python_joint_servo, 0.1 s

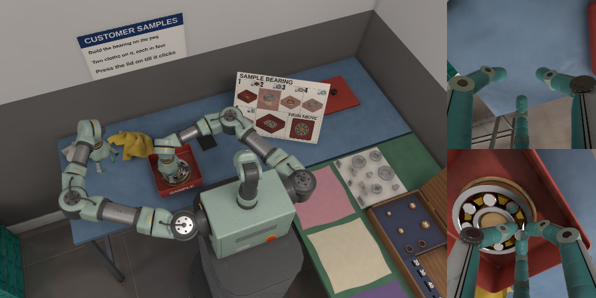R joints 93 -16 -100 80 -114 95 136, 395 190 59, 1 0 -100, -35 94 -1, 14, tips 0 -16 145, 13 7 145, -12 7 145. L joints 110 64 -105 91 -119 114 -94, 485 438 165, 0 0 -100, 12 -99 0, 45, tips 0 30 147, 27 -15 146, -26 -15 147. Torso joints 305. Base. Camera -448 269 1560, 50 -19 -84, -35 -94 1
right.servo_j([1.630, -0.280, -1.750, 1.392, -1.993, 1.666, 2.370])
right.gripper.move(0.014)
right.move_thumb(0.000, -0.016, 0.145)
right.move_index(0.013, 0.007, 0.145)
right.move_middle(-0.012, 0.007, 0.145)
left.servo_j([1.917, 1.114, -1.828, 1.595, -2.081, 1.986, -1.640])
left.gripper.move(0.045)
left.move_thumb(0.000, 0.030, 0.147)
left.move_index(0.027, -0.015, 0.146)
left.move_middle(-0.026, -0.015, 0.147)
torso.move(0.305)
base.move(0.000, 0.000, 0.000)

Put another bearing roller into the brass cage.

right.servo_j([1.626, -0.281, -1.754, 1.384, -1.993, 1.663, 2.365])
right.gripper.move(0.000)
right.move_thumb(0.000, -0.010, 0.143)
right.move_index(0.006, 0.004, 0.142)
right.move_middle(-0.006, 0.004, 0.142)
left.gripper.move(0.044)
left.move_index(0.026, -0.015, 0.147)
left.move_middle(-0.027, -0.015, 0.147)
